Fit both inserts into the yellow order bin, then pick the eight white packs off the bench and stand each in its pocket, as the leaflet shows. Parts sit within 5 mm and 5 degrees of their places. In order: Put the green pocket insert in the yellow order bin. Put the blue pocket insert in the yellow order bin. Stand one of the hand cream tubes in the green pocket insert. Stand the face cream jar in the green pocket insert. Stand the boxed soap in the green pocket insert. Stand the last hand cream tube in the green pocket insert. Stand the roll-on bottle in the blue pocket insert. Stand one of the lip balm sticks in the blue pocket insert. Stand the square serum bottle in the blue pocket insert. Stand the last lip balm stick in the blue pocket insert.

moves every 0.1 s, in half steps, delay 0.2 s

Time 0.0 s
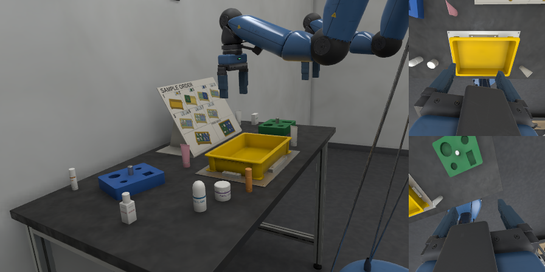C516 R617539595500600500568500573094e663505534 L525540505500600500568500573094e583504455

hold
B502500503
B506501511
B512502522
B519503533
B524504542
B528505549
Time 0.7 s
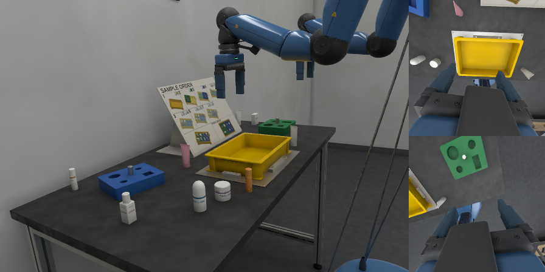C516 R606538595499600500563500577094e654505537 L519539500500600500563500577094e579504453

B530506554
B532506558
B532506558
B531506556
B528505552
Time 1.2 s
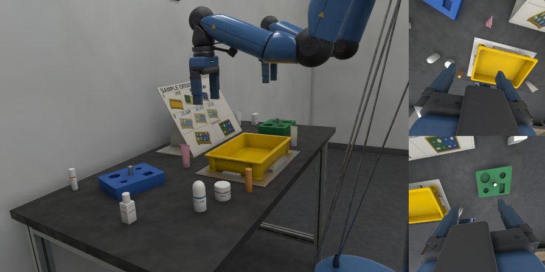C516 R564539590500600500546500589094e624505544 L499540479500600500546500589094e568504446

B525504546
B521504538
B516503528
B510501518
hold
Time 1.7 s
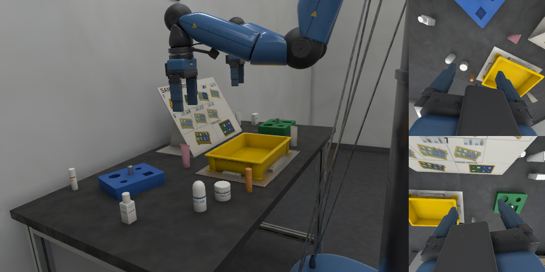C516 R532539581500600500531500595094e600505545 L486540460500600500531500595094e560504439

hold
R508500502 L503498501 B500500500
R522506510500496500500 L482504505500500504500
R537516520500492500488 L458514510503500510480
R554526531500486500500 L432524518504500516500
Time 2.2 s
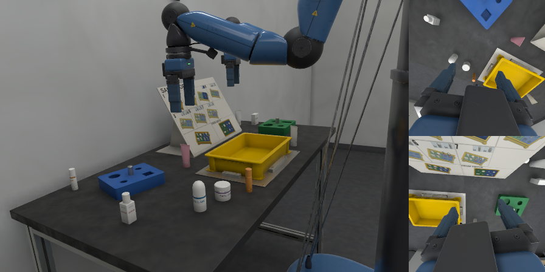C516 R533539581500600500529500596094e599506544 L485540459499600500530500595094e559504438

R574532541500480500463 L414530523507500524460
R587534547500476500500 L407530527511500531460
R590534550500474500460 L406530528511500535468
R590536550500472500473 L406532528511500535500
R589538548502472499500 L406538528511500535500
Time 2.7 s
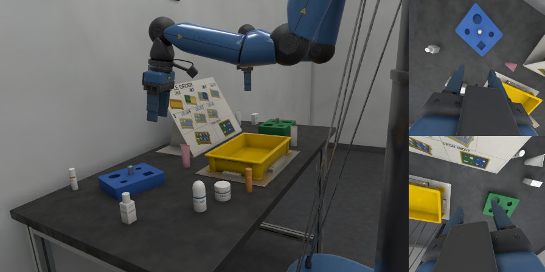C516 R553548592499600499510501600051e611508541 L461548465476597507530500596041e552501440

R588540546502472499500 L414546523511500531500
R587540547502474499500 L429552520509500525500
R581540546501476497500 L454546512505500518500
R575540543501480497500 L480536505
R557536532502488499500 L497520502500500504500
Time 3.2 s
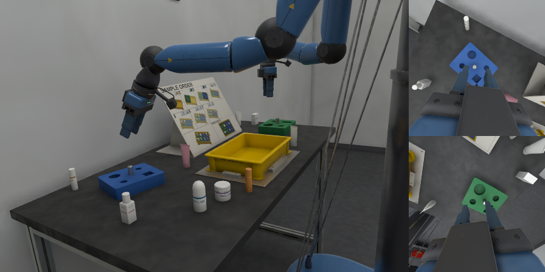C516 R576559605499600499484501599038e617508537 L441561471454588514530500596038e545497442

R536530519502494499500
R517516509 L502500499
hold
hold
R499500498
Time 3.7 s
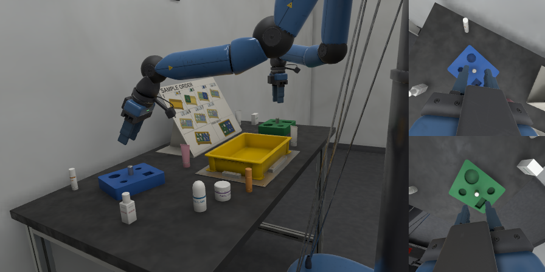C516 R585565610500600499478501598038e617508537 L440563471452587514530501596038e544497442

hold
R500510500e500510500 L501508502e500510500
R500526500e500526500 L501526502e500526500
R500540500e500538500 L500542500e500538500
R500546500e500542500 L499548498e500542500
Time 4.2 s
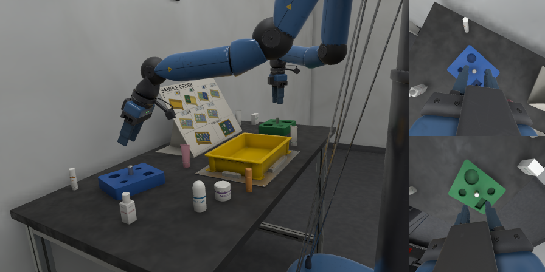C516 R585568610500600499478501598038e617511537 L440566471452587514530501596038e544500442

R500548500e500542500 L500548500e500542500
R500542500e500542500 L500540500e500542500
R500528500e500540500 L500526500e503542498
L502510499
hold
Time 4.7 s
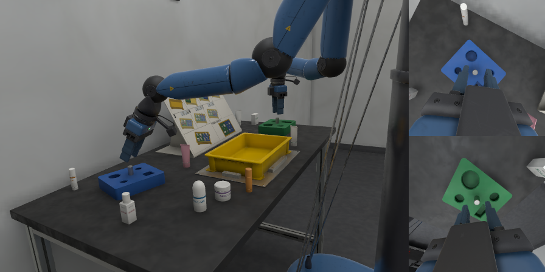C516 R585580610500600499478501598038e617523537 L440578471452587514530501596038e544511442

hold
L500502500
hold
R500504500
R497522499
R495538498
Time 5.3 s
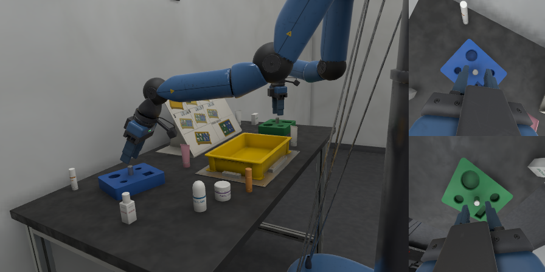C516 R585580610500600500478500598038e617523537 L440578471452587514530501596038e544512442

R497540499
R500534500503500501462
R500522500
R500510500500500500500
hold
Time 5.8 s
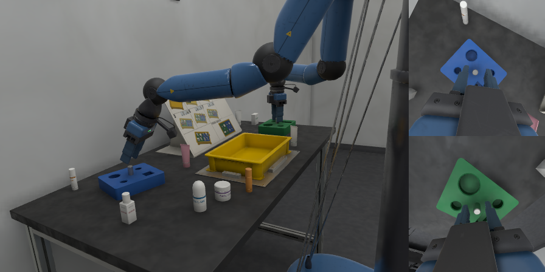C516 R584589610500600500478500598038e617523537 L440578471452587514530501596038e544512442

hold
hold
R500500500
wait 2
R499476498500504500500
R498452492500508500500
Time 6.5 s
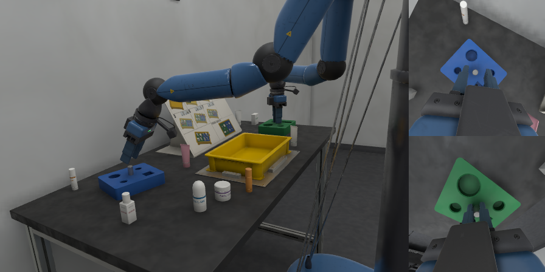C516 R584590610500600500478500598015e617523537 L440578471452587514530501596038e544512442

R487432473500516500500
R477422451500524500500
R467428429500528500500
R461444414498530501500
R456460406498534501500
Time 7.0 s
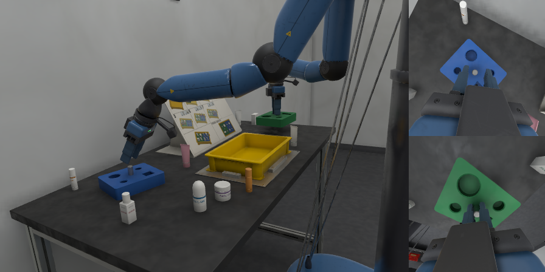C516 R581574602500600500493500600015e620523531 L440578472452587514530501596038e544512442

R455472404498536501500
R454480402498538501500
R453484400498540501500
R452488399498540501500
R452492399498542501500
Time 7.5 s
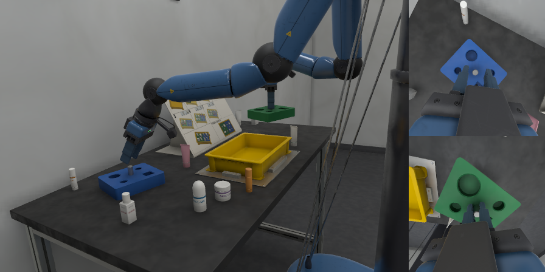C516 R569566576500600500527500596015e629522526 L440578471452587514530501596038e544512442

R452494399498542501500
R452496399498542501500
R450496400498542501500
R452498399498542501500
R452498399498542501500
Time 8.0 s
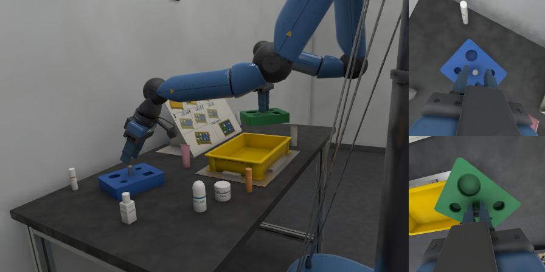C516 R556564548500600500562499578015e631522531 L440578471452587514530501596038e544512442

R452498399498540501500
R451498397498538501500
R451500397498536501500
R449502398498534501500
R450506400498532501500
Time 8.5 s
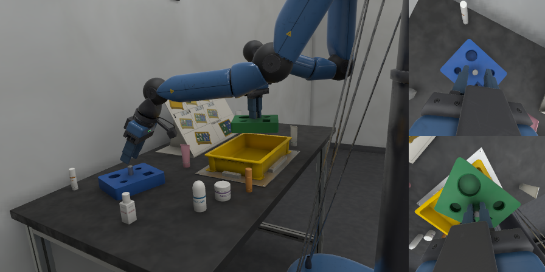C516 R543564521500600501587499549015e618523533 L440578471452587514530501596038e544512442

R454514402498528501500
R459520411498524501500
R471524436498516501500
R481524462498510501500
R493516483
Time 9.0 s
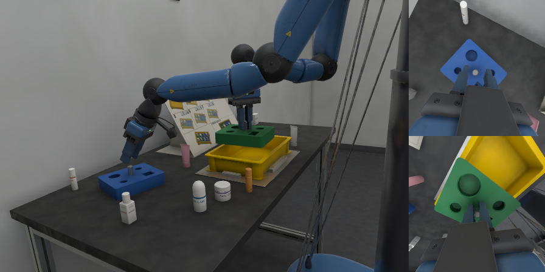C516 R531568495500600500597500525015e603522526 L440578471452587514530501596038e544512442

R498504497
hold
hold
R499510498 L499518498
R499524498 L497538499502502499500
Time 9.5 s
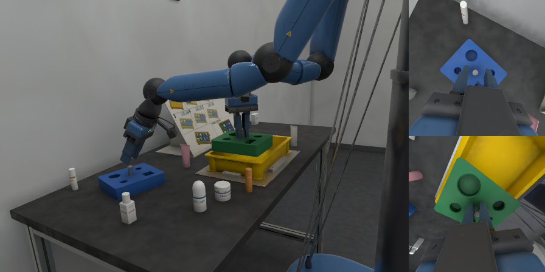C516 R529571492500600500598500522015e602521526 L440578471452587514530501596038e544512442

R500538500 L497542499
R500546500500498500500 L497534499500500500462
R500546500 L500520500
R500540500 L503508501
R502530499 L503502501
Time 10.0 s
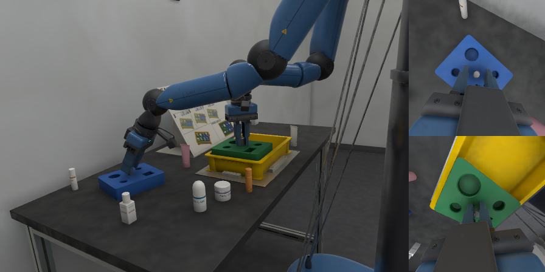C516 R529581492500600500597500522015e602521526 L440587471453587515530500595038e540510443

R502520499500500500512
R500510500
R500502500
hold
hold
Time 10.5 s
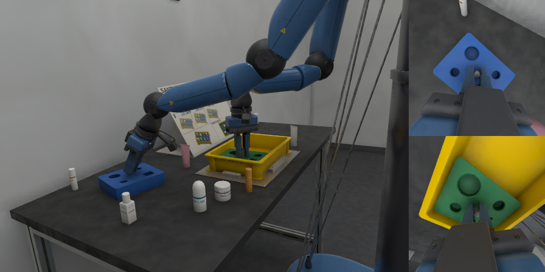C516 R529588492500600500597500522019e601521525 L440588471453587515530500595015e540509443

hold
hold
R500478500 L500476500501504502500
R501458506 L504450502500508500500
R505452536501502502500 L517424509500514500500
R507458569503504501500 L535408517501520502500
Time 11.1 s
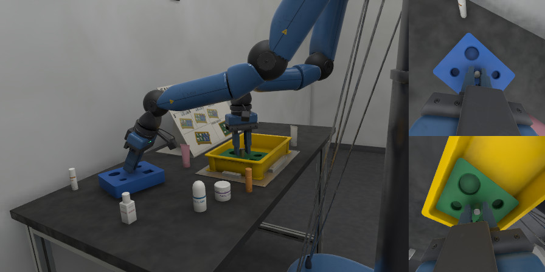C516 R529583492500600500597500523027e602521526 L440583471453587517533500594015e542511442

R511470593503504501500 L558412529501526502500
R512478601503504501503 L576426537498528501500
R511486604504506500500 L589448544498532501500
R510488607504506500508 L596464547500534500500
R510488607504506500500 L601478548502536499500
